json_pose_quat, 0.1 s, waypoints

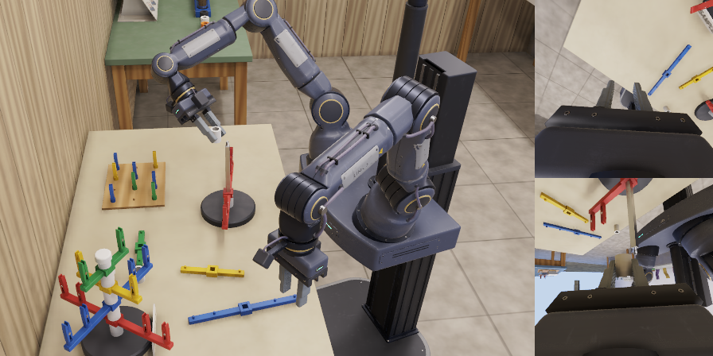R 424 -152 265, -42 65 -63, -84 -55 0, 27. L 467 438 272, 0 0 -100, 31 -95 0, 34. Base. Camera 818 1098 1071, -32 -74 -59, -92 38 3
{"right": {"position": [0.424, -0.152, 0.265], "rotation": [0.206, -0.794, 0.429, 0.379], "gripper": 0.027}, "left": {"position": [0.467, 0.438, 0.272], "rotation": [0.000, 0.987, 0.158, 0.000], "gripper": 0.034}, "base": [0.000, 0.000, 0.000]}

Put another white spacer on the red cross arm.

{"right": {"position": [0.410, -0.150, 0.263], "rotation": [0.209, -0.790, 0.434, 0.379], "gripper": 0.000}, "left": {"position": [0.468, 0.439, 0.271], "rotation": [0.000, 0.988, 0.154, 0.001]}}
